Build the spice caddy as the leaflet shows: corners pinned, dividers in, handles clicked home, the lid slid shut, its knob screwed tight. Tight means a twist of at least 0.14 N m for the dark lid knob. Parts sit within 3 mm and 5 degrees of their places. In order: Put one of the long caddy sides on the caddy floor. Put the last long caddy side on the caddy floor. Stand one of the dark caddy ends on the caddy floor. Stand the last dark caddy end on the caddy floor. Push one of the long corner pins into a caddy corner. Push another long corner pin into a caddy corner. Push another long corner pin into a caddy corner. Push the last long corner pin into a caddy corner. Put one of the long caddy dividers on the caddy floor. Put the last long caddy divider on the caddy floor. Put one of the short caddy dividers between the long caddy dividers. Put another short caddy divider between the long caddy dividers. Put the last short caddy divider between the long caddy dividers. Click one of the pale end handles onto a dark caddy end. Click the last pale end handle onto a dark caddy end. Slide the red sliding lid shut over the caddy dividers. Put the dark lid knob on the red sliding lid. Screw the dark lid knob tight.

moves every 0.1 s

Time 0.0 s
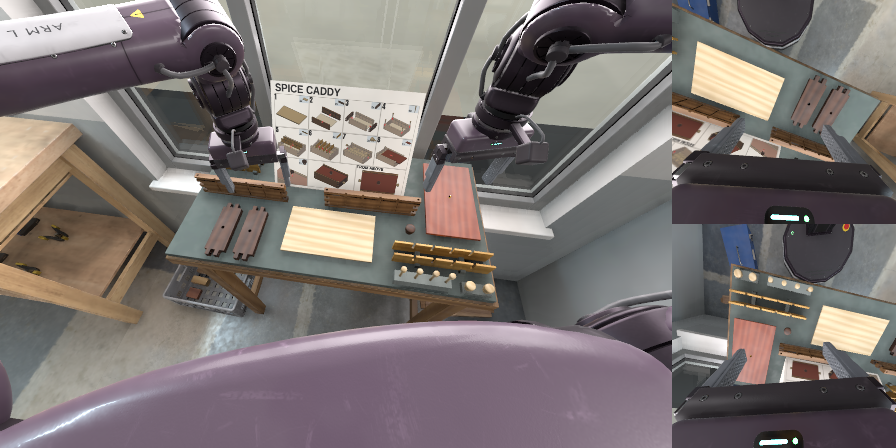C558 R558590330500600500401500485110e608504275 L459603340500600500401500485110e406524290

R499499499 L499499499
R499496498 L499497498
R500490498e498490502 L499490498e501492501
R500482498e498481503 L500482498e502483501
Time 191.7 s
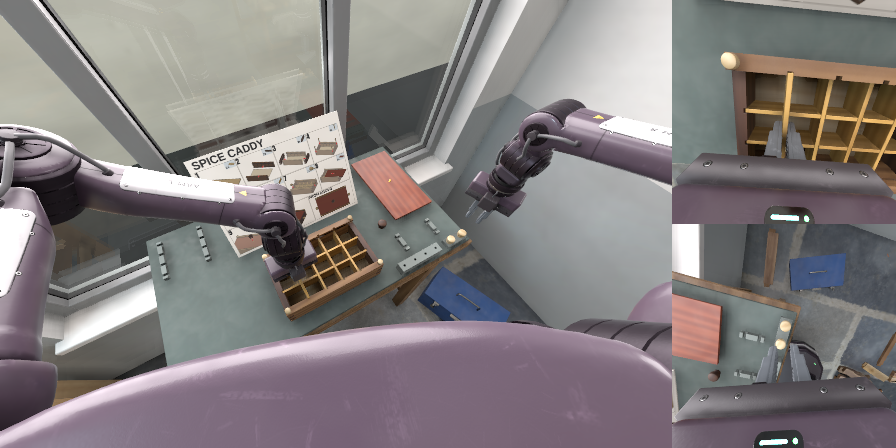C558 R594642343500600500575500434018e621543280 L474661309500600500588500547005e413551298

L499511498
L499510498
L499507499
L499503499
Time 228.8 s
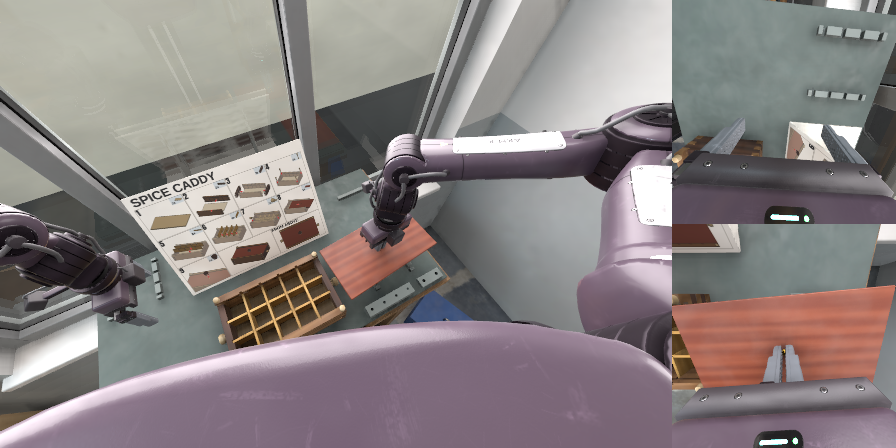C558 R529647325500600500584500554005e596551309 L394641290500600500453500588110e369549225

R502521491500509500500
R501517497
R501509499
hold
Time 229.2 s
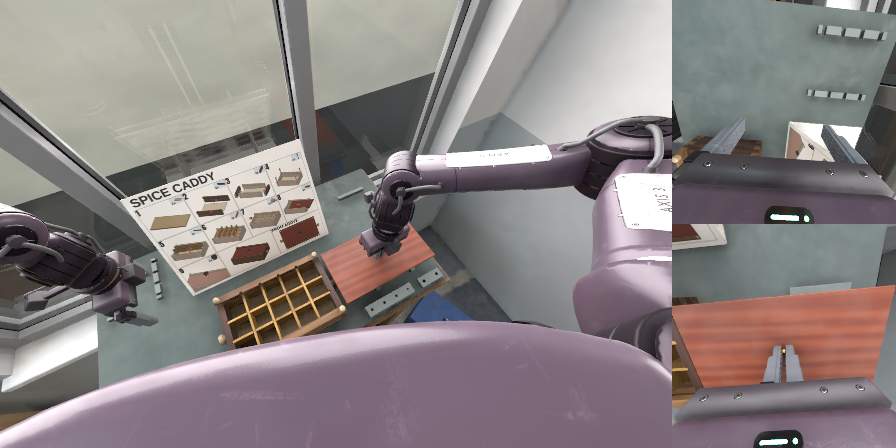C558 R529655322500600500588500547005e595555309 L394642290500600500453500588110e369549225

hold
hold
hold
hold
R499499497
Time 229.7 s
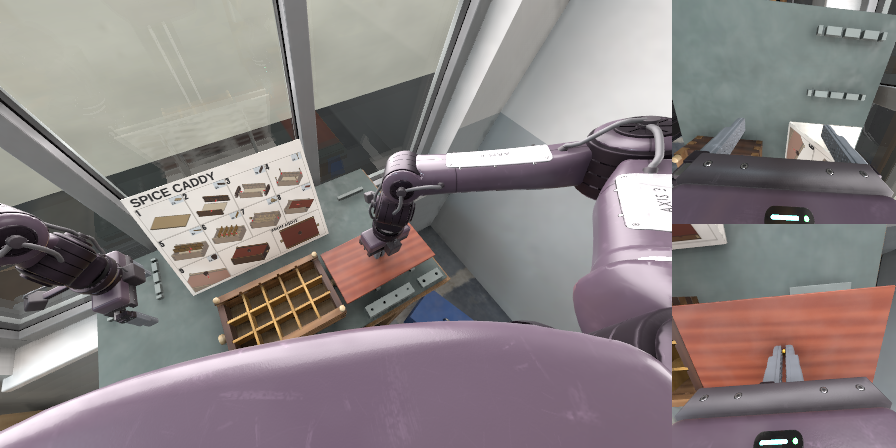C558 R529655322500600500588500547005e595555309 L394641290500600500453500588110e369549225

R496498495
R494498494
R494499494
R494499495
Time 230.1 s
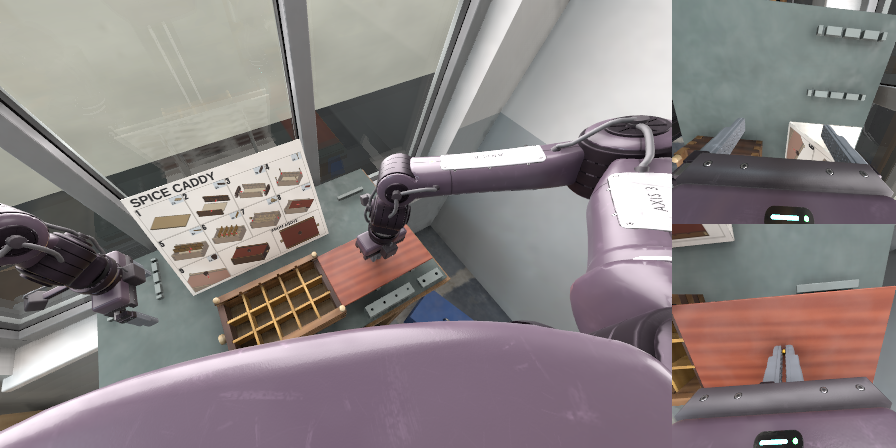C558 R526655320500600500588500547005e593556310 L394641290500600500453500588110e369549225

R495499496
R498499498
hold
hold
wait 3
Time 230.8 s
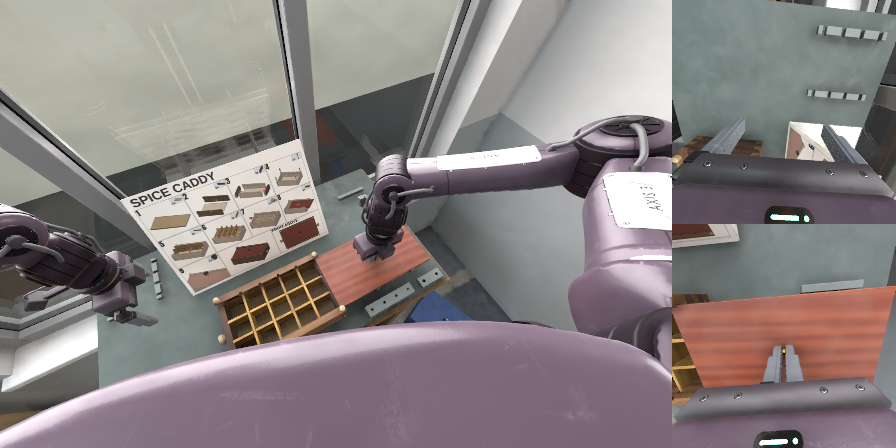C558 R525655320500600500588500547005e592556310 L394641290500600500453500588110e369549225

R493499495
R485499491
R479499487
R475499485
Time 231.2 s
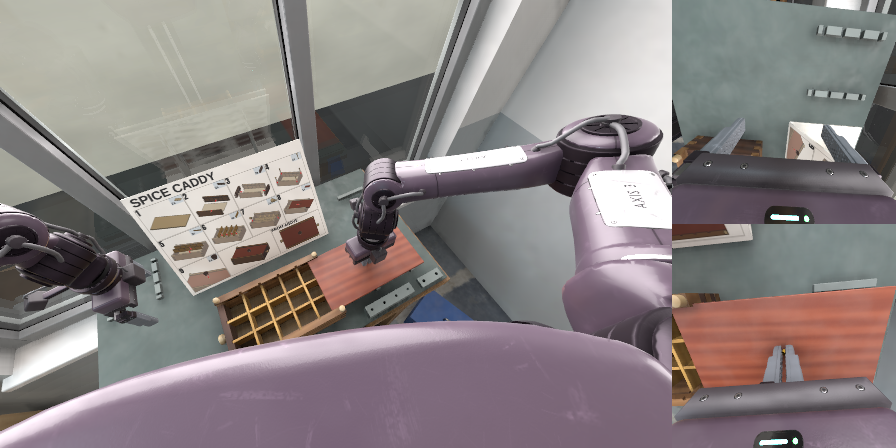C558 R519655317500600500588500547005e587558313 L394641290500600500453500588110e369549225

R471499483e472504511
R468499481e464497513
R467499480e459495512
R467498481e462498509
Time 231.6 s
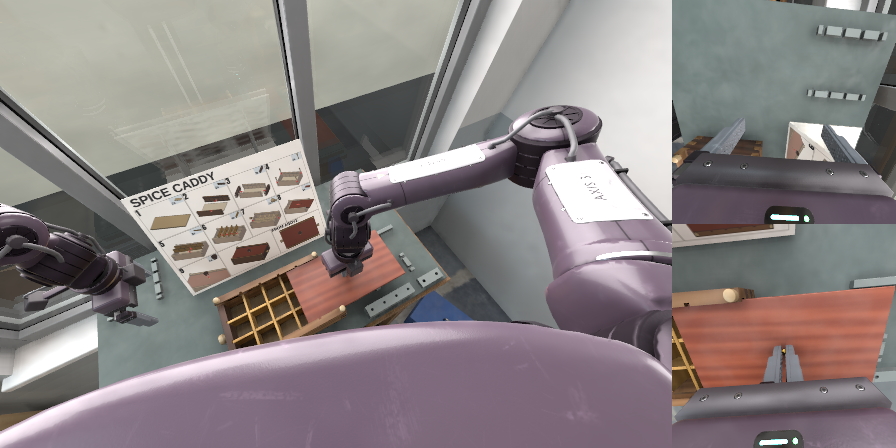C558 R505655309500600500588500547005e572558318 L394642290500600500453500588110e369549225

R466498481e461501506
R466499481e458497504
R467499480e459496502
R467498481e462501499
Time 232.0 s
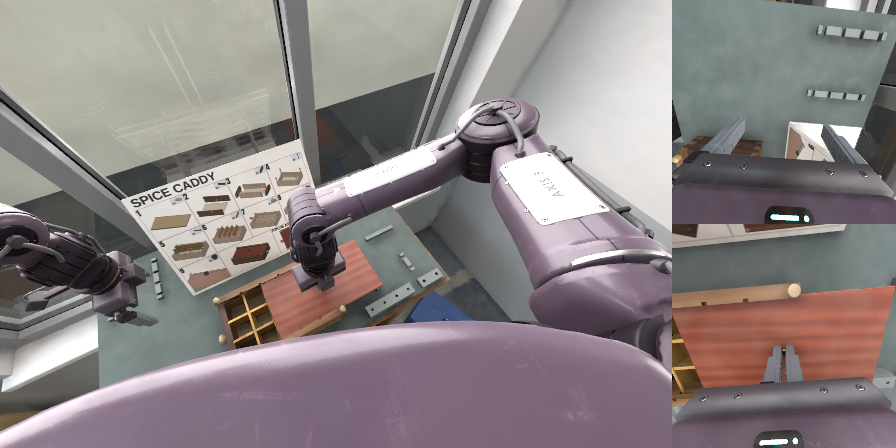C558 R489655301500600500588500547005e554557320 L394642290500600500453500588110e369549225

R466498481e463506496
R467498481e463504494
R467498480e459495492
R469499482e462492491
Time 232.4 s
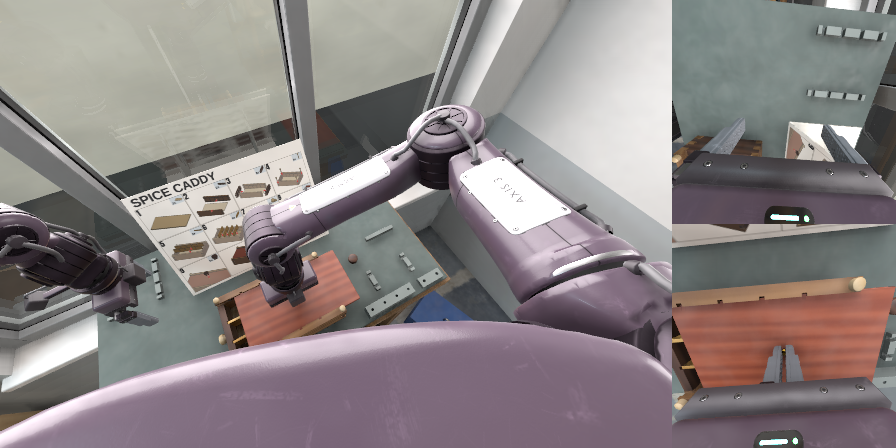C558 R474655293501600500588500547005e537557318 L394641290500600500453500588110e369549225

R476499486
R484498490
R493498495
hold
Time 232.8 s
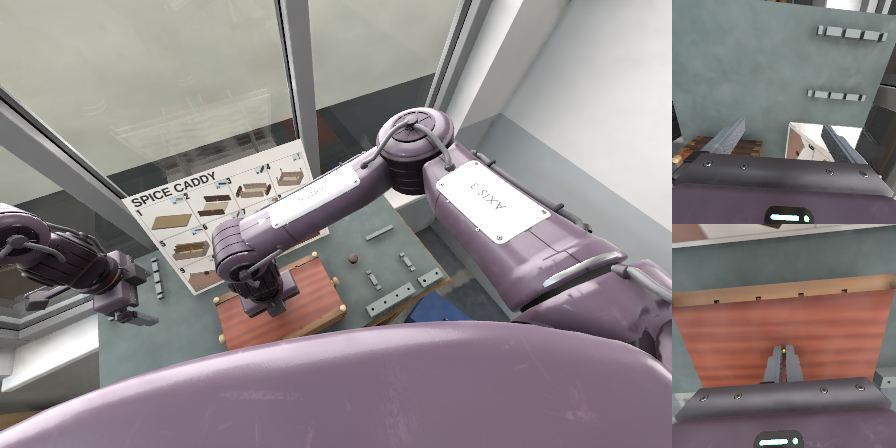C558 R466655289500600500588500547005e529557315 L395642290500600500453500588110e370549225

hold
hold
hold
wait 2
R501499499500500500519
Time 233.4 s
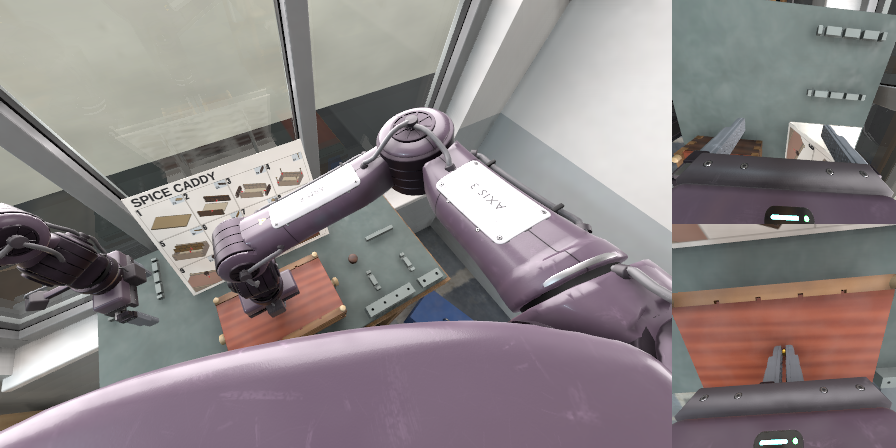C558 R466655289500600500588500547005e528557315 L394642290500600500453500588110e369549225

hold
hold
hold
hold
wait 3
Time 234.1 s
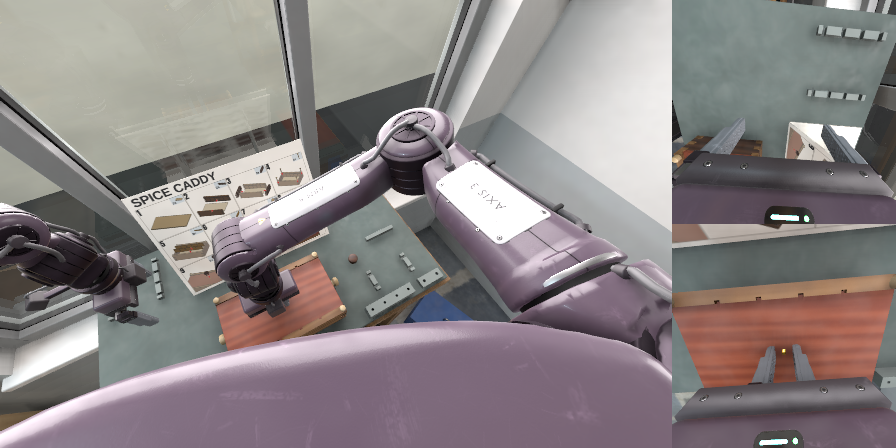C558 R466655289500600500588500547024e528557315 L394642290500600500453500588110e369549225

R502489499
R502479500
R506473503500496500500e505474504
R513473508500490500528e510467506
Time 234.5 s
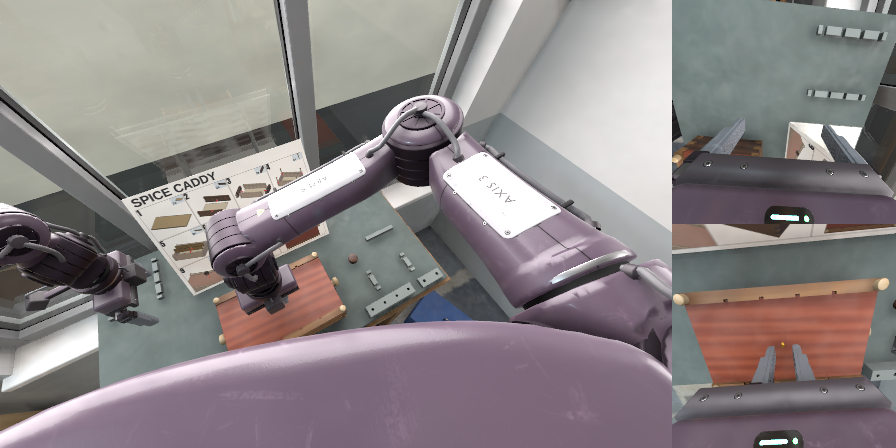C558 R467647289500600500587500549024e530551316 L394642290500600500453500588110e369549225

R524483517500481500500e521473507
R535495525500472500500
R542502532500466500500
R546507535500463500500
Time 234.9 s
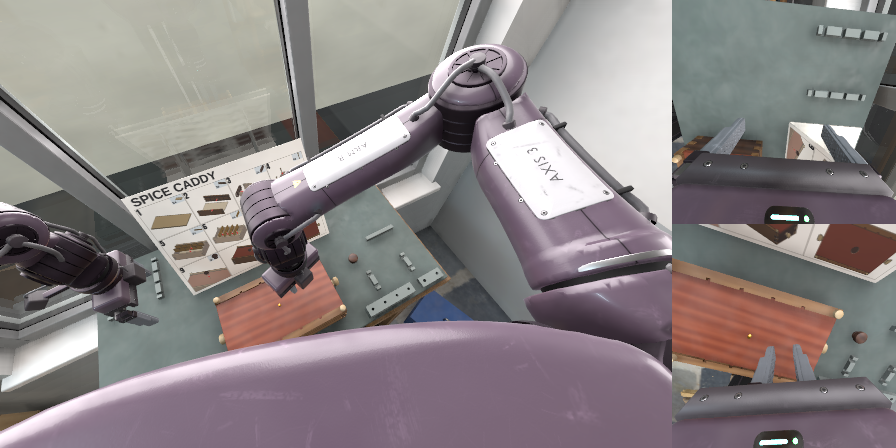C558 R481643300500600500561500579032e544541320 L394641290500600500453500588110e369549225

R547511536500462500500
R547514535500462500500
R547517535500462500500
R544521533500463500500
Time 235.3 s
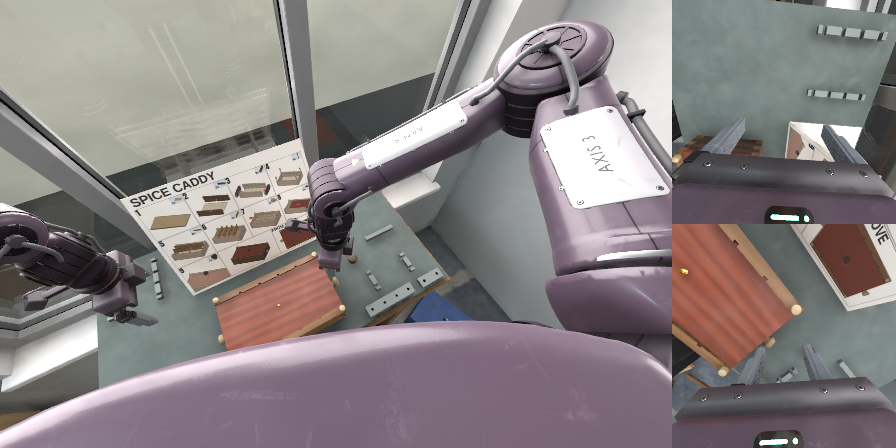C558 R501650316500600500507500600052e561537320 L394641290500600500453500588110e369549225

R535524527500470500500e520507499
R525526518500480500500e517521500
R514523509500489500500e513526500
R506517502e506523500
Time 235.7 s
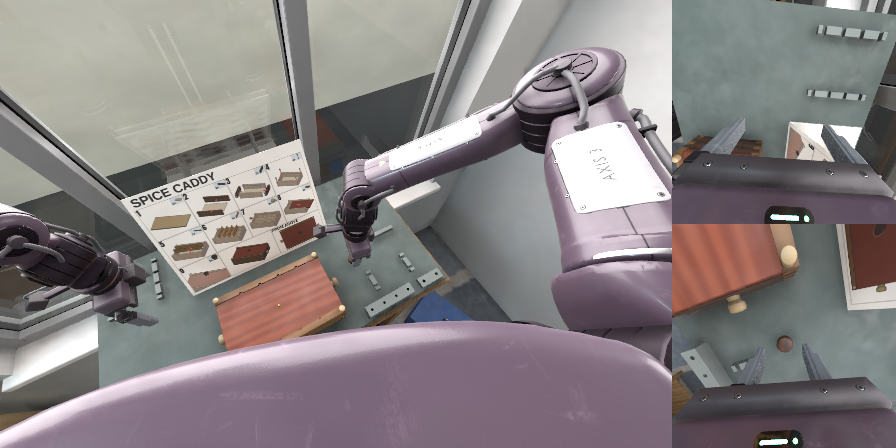C558 R512661325500600499474501597052e569544319 L394642290500600500453500588110e369549225

R501508500e502514500
hold
hold
hold
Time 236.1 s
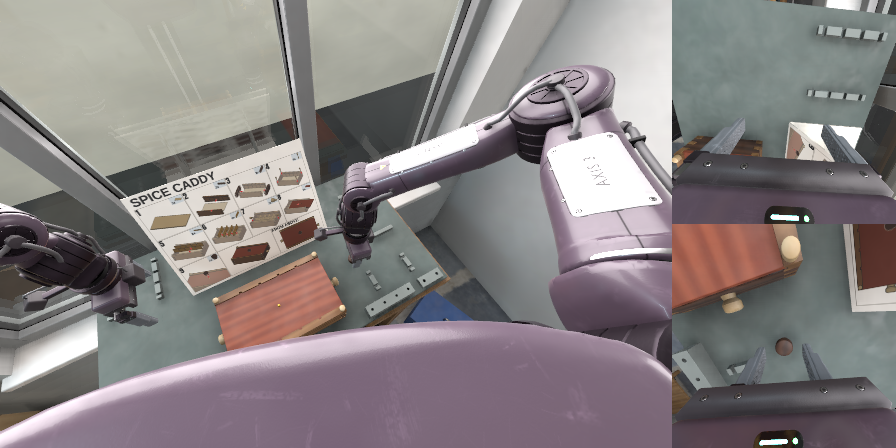C558 R513663325500600499474501596052e571547319 L394641290500600500453500588110e369549225

R501500499
hold
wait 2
R501506499e501509500 Le500501504
R501512499e503517499
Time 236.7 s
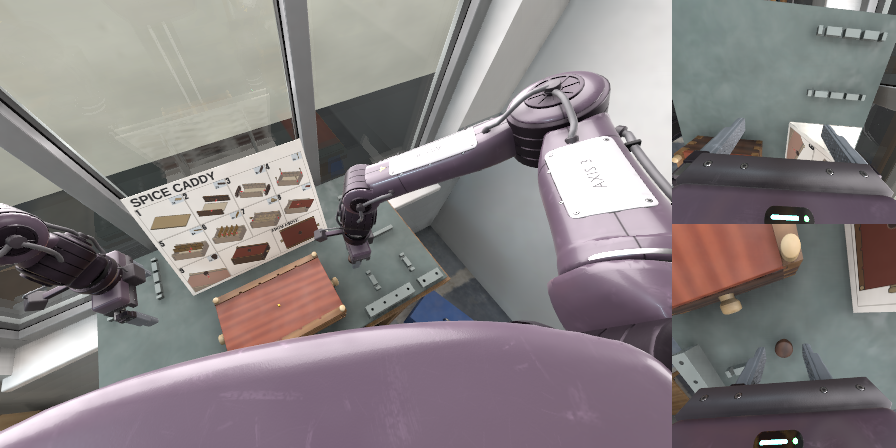C558 R513665325500600500474500597052e571549319 L394641290500600500453500588110e369549225

R502513499e502515499
R502509499
R502505499
R501501499
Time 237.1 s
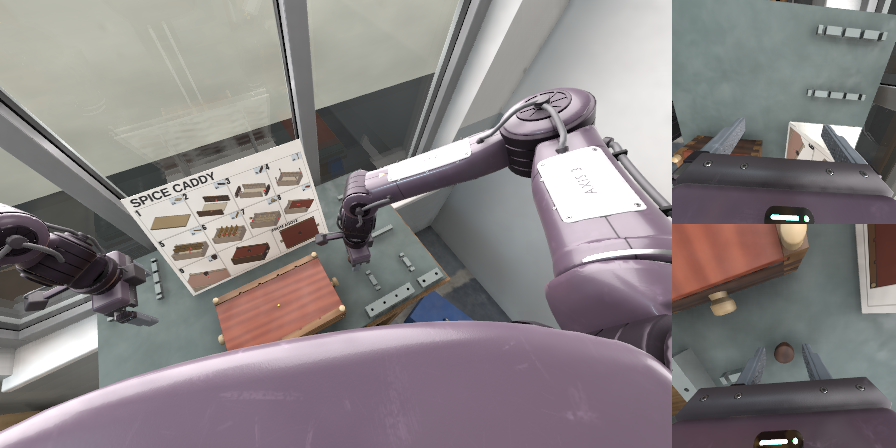C558 R513669325500600500474501596052e571553319 L394642290500600500453500588110e369549225

hold
R501499499501500500460
R501499499501500500460
R501500499500500500460
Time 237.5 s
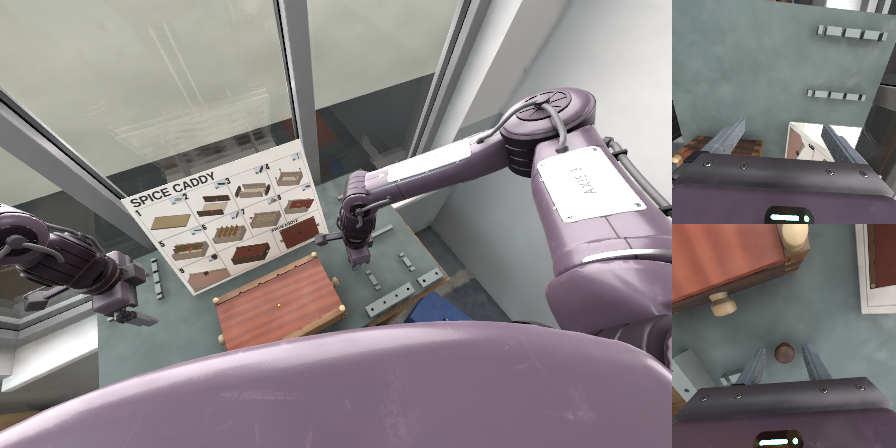C558 R513669325500600500474500597052e571553319 L394642290500600500453500588110e369549225

hold
R501499499500500500460
R501499499500500501468
hold
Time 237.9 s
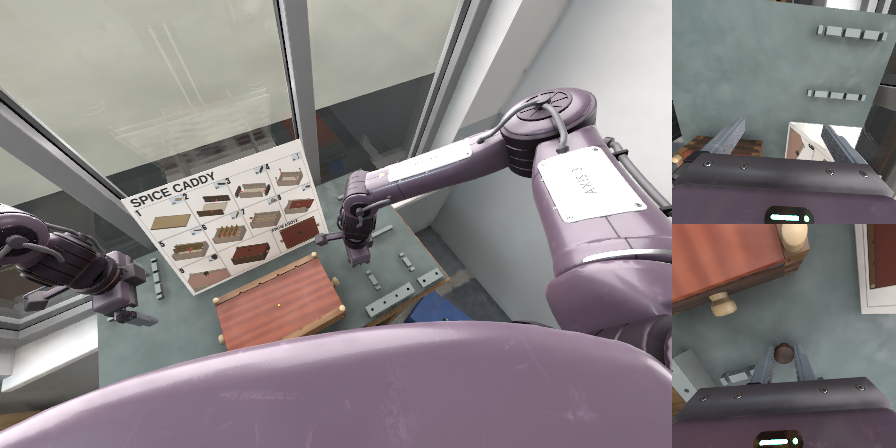C558 R513669325500600500474500596027e571553319 L394642290500600500453500588110e369549225

hold
hold
hold
R501489500
R500478499
